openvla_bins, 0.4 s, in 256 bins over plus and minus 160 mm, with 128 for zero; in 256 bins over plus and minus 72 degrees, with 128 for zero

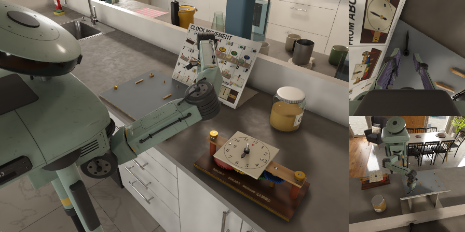R 138 -106 1231, 5 80 60, -33 58 -75, 32. Base. Camera 719, -5 -80 -60

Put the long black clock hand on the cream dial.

128 130 131 128 128 128 67 128 128 128
